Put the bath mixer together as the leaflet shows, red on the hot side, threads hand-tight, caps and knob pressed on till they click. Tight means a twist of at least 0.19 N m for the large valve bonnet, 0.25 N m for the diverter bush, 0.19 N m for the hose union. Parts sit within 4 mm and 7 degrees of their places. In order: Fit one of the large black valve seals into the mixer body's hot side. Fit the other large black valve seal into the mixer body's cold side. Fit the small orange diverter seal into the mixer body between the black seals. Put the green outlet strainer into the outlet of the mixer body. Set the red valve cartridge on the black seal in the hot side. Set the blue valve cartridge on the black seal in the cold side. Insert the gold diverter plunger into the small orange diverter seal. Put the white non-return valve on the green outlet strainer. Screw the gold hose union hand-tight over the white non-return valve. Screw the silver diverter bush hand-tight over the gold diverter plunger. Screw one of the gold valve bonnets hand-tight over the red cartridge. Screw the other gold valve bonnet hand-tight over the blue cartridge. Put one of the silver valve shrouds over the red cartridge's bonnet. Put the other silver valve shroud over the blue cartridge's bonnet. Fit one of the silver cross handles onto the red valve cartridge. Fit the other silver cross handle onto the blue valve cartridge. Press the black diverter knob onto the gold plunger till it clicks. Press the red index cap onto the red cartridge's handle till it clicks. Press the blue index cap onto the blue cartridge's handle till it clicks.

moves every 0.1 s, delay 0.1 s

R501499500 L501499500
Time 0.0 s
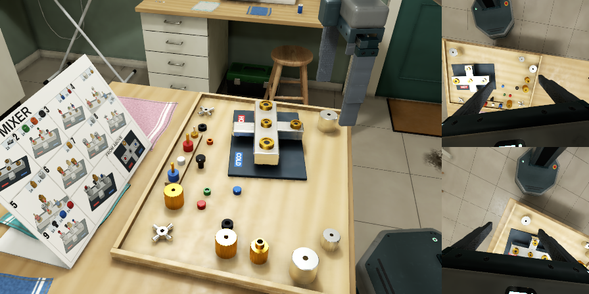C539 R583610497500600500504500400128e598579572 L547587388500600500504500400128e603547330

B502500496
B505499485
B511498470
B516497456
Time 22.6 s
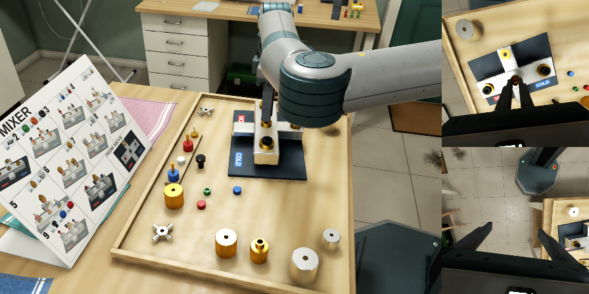C539 R596610557500600500457500410128e645579616 L531648464500600500472500404017e536577380

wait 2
L501500500
L500502500
L500503501
L500503500
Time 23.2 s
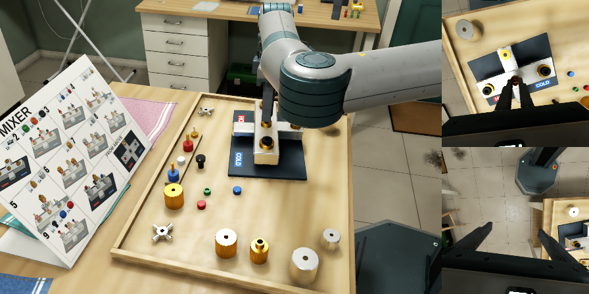C539 R596610557500600500457500410128e645579616 L531649464500600500472500404017e536577380

L501503500
L501504500
L501503500
L501502500
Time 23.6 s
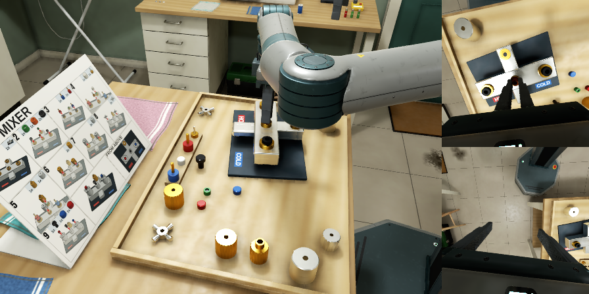C539 R596610557500600500457500410128e645579616 L531650465500600500472500404017e536578380

hold
hold
L501500500501500500517
hold
hold
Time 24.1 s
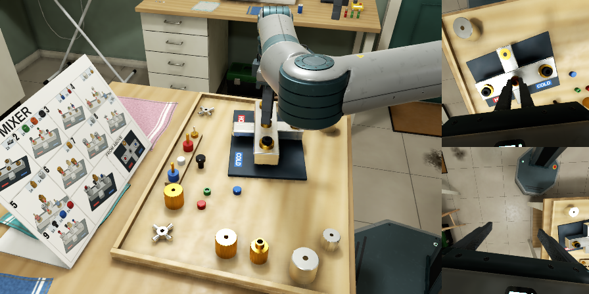C539 R596610557500600500457500410128e645579616 L531651465500600500472500404034e536578380

hold
L500493498500501500500
L499481495
L492477486500507500500
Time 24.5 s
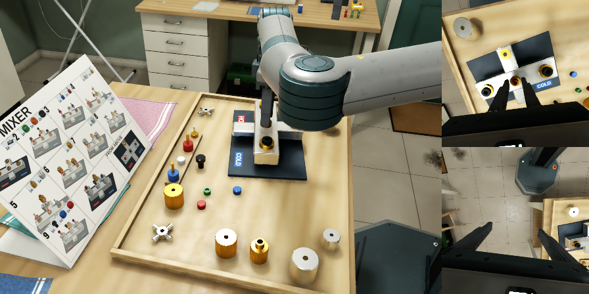C539 R596610557500600500457500410128e645579616 L531650464500600500471500404034e536577379

L481483472500516500500
L469494459500524500500
L460503451500529500500e514500465
L457509446500531501500e515501467
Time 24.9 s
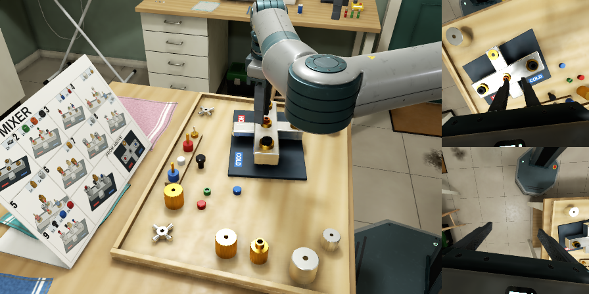C539 R596610557500600500457500410128e645579616 L523645455501600501453501412034e540576369

L456512445500532501500
L457514445500532501500
L459518445499532501500
L460522445499532501500
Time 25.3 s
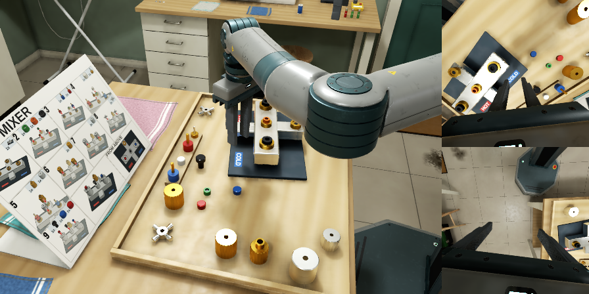C539 R596610557500600500457500410128e645579616 L507649436501600501423501436034e545577358

L461528447499532501500
L467531455500528501500e506508491
L478531468500521501500e504509495
L489523482500513501500
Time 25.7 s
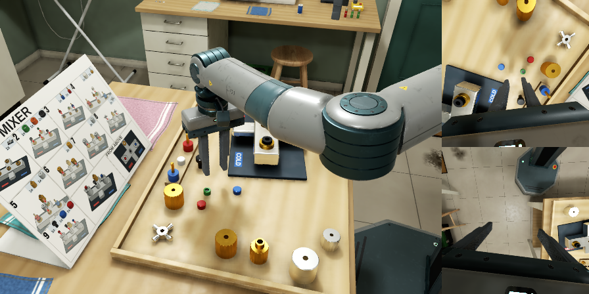C539 R596610557500600500457500410128e645579616 L493660418501600501405501468034e548581353

L497513493499507501500
hold
hold
hold
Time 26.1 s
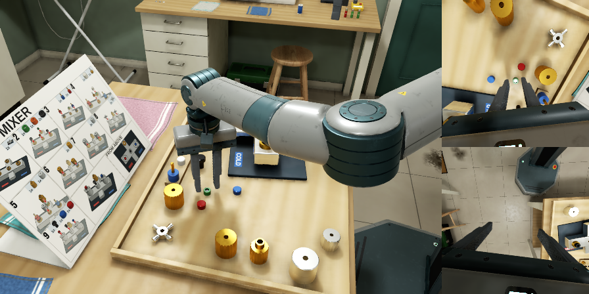C539 R596610557500600500457500410128e645579616 L491665415501600500403501477034e548582353

hold
hold
hold
L501498501
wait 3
L501506500
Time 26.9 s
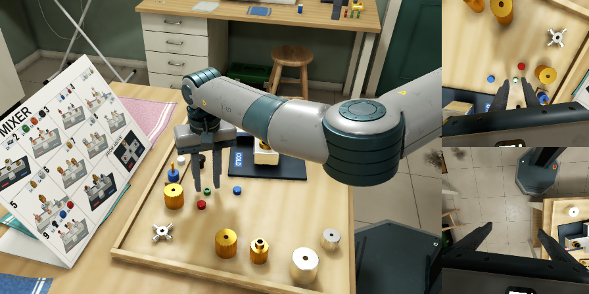C539 R596610557500600500457500410128e645579616 L491664415500600500403500477034e548582353

L501513500
L501513500
L501507500500500500476
hold
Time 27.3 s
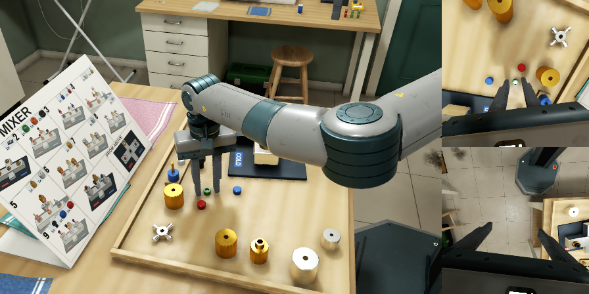C539 R596610557500600500457500410128e645579616 L491668415501600500403500477025e548584354

L502500500
hold
hold
hold
hold
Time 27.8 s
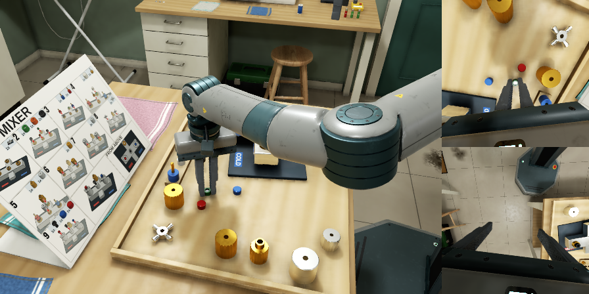C539 R596610557500600500457500410128e645579616 L491669415500600500403500477016e548584354

hold
L503483501
L507468504
L519455515
L533454525500500500500e499483500
L544459536e497483503
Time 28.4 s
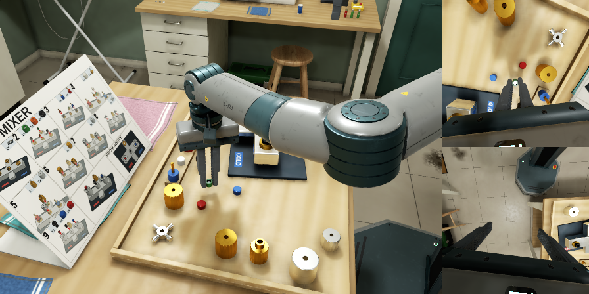C539 R596610557500600500457500410128e645579616 L495658418500600500403500477016e549579352

L551466541
L555473546
L556477548
L557483548
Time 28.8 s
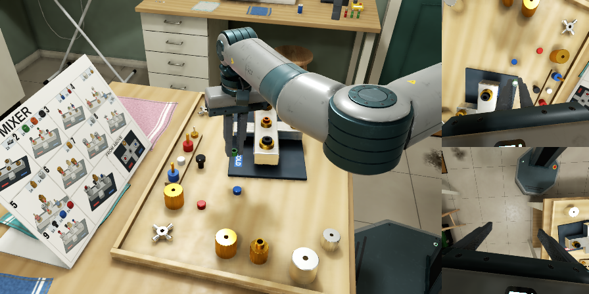C539 R596610557500600500457500410128e644579616 L512647432499600500403499477016e547575355

L558488547
L557492545e483494532
L556495544e482496535
L555501544e481499542
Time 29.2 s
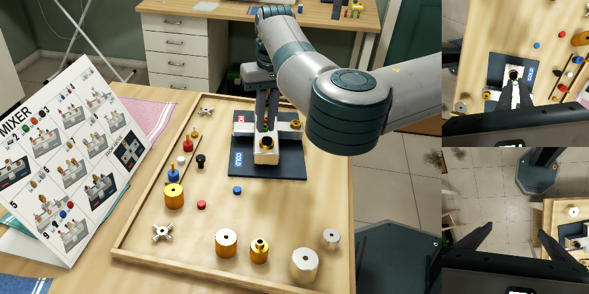C539 R596610557500600500457500410128e644579616 L532643448499600500403499477016e541573365

L552508542
L541515532
L527519521
L514515510
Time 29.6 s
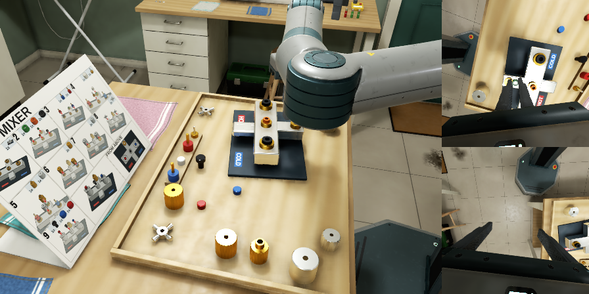C539 R596610557500600500457500410128e644579616 L549647462500600499403500477016e536576378

L506508503
hold
hold
hold
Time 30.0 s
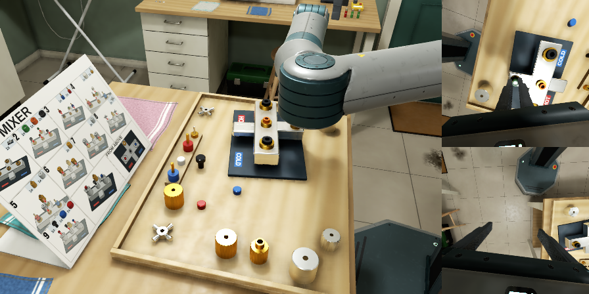C539 R596610557500600500457500410128e645579616 L551649463500600500403500477016e536577379

L501499500
hold
hold
L501500499
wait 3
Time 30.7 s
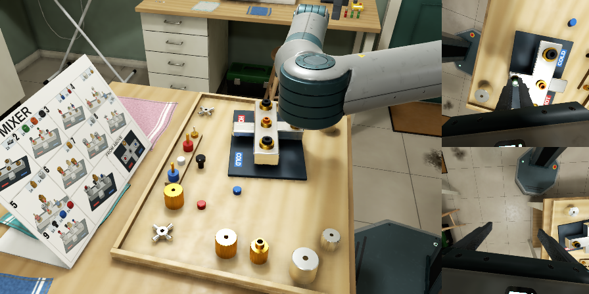C539 R596610557500600500457500410128e645579616 L551649463500600500403500477016e536577379

L501501500
L501502500
L501504500
L501504500
L501503500
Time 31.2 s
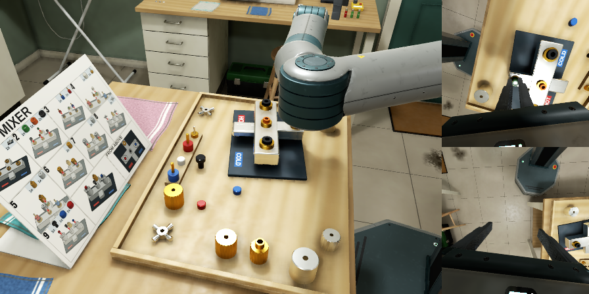C539 R596610557500600500457500410128e645579616 L551651463500600500403500477016e536578380

hold
L501500500
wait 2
L501499500500500500518
hold
